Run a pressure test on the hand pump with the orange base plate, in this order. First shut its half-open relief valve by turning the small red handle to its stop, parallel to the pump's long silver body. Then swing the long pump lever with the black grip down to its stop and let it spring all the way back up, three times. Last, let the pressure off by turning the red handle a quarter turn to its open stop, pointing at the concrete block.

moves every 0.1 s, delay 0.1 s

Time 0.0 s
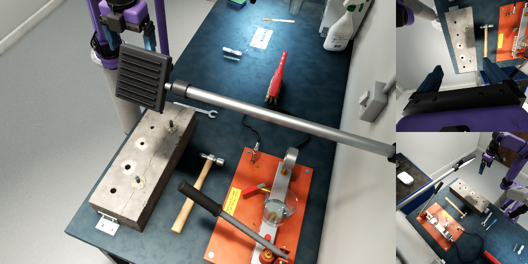C555 R459627398500600500593500462094e426596452

hold
R505505501499497500500
R512514501498492501500
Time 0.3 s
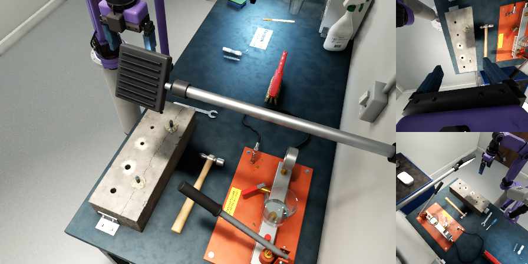C555 R459628398500600499593500464094e426596452

R519521503498488502500
R523524504497485503500
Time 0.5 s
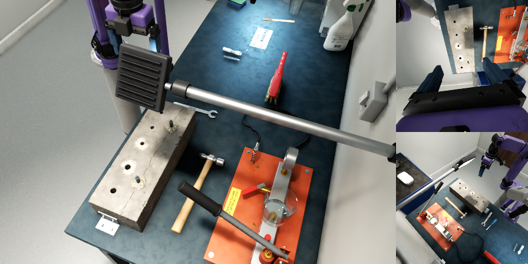C555 R463633399499600498596501472094e427596453

R525526504496483503500
R526527505496482503500
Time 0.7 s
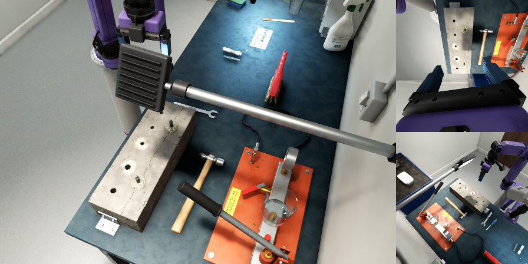C555 R468637400497600495598502482094e428596454

R526526505497482502500
R524525504497483502500
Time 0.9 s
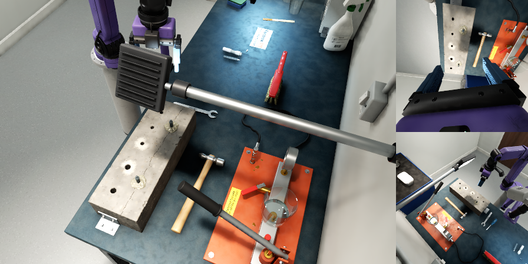C555 R473643401496600492600504495094e430596454

R525526504496483503500
R525526504496482503500
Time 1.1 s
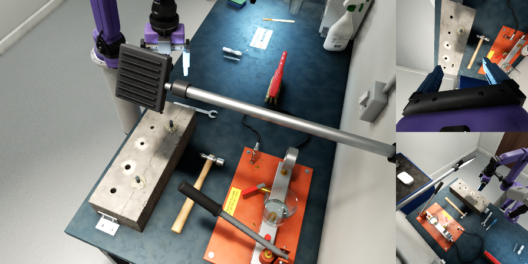C555 R480650402494599488599507512094e433596454

R526525503496482502500
R526525502496483502500
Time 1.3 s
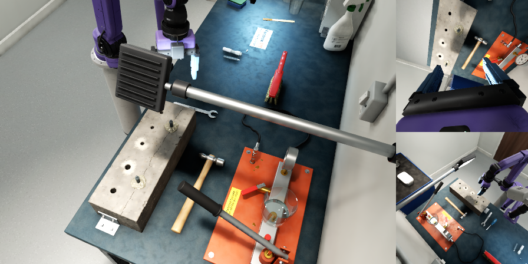C555 R486656403494599484596509525094e436597454

R525525502497483503500
R524526500497482503500
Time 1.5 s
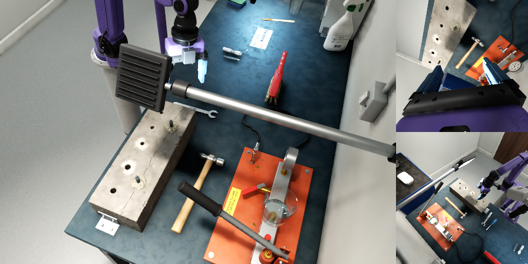C555 R490660403495598481593512534094e438597453

R524526498496482502500
R523526496496483502460
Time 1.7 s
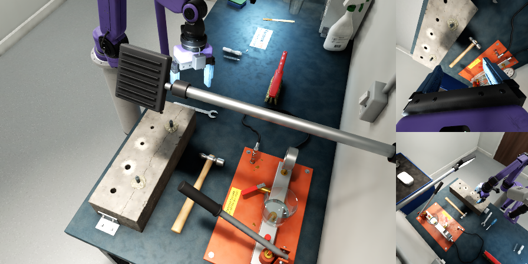C555 R495666403495597478587515547094e442598452

R523525494496483502460
R523525492496482503460
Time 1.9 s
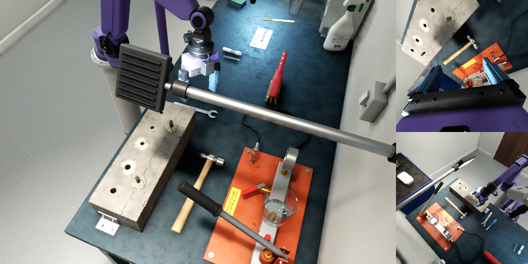C555 R502673402497597474578519560094e448600450

R522525489496482503500
R520524488497483502500
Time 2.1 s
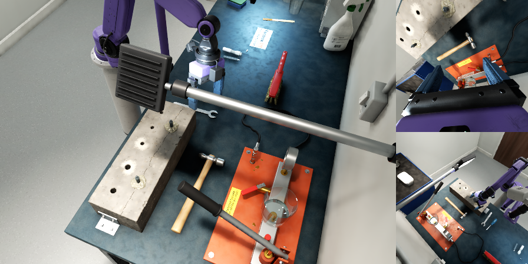C555 R506678400497596472571522567079e450601449

R520524487497483502470
R520524485496482502500
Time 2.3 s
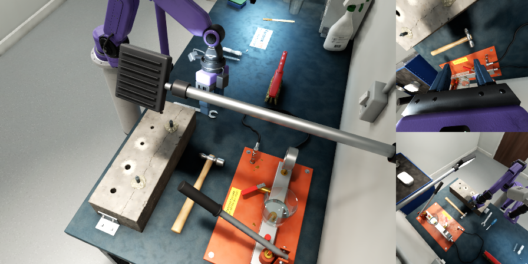C555 R511684396500595469558525577054e457604445

R520523483496482502500
R519523481496482503500
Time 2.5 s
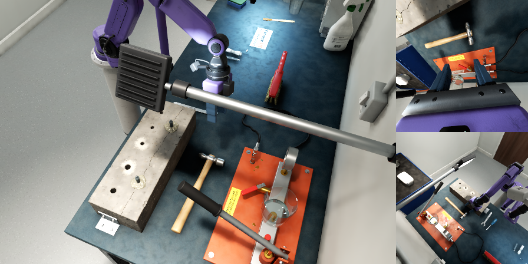C555 R515688394502594467549528582054e459606444

R517523480496483503500
R516523479496483502500
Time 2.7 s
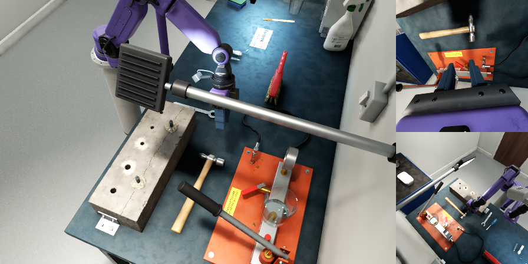C555 R519694390505593464537532587034e463609441

R515522478496482502500
R514521477496482503500
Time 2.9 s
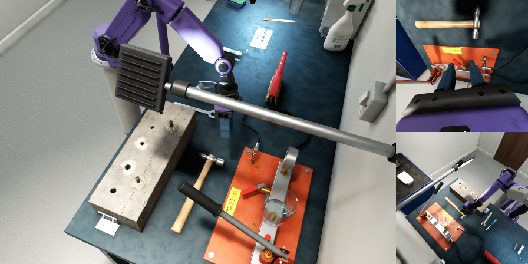C555 R523700384509592462521535591034e468615436

R514521476496483503500
R515522476496483502500
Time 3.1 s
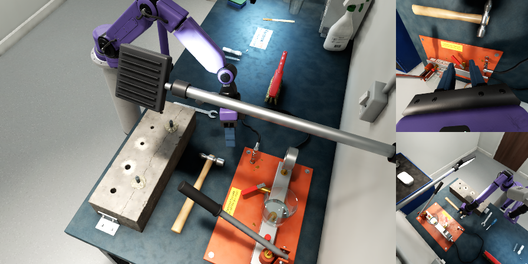C555 R526705378511591461508538592034e471619433

R515522477496482502500
R515521477496482502500
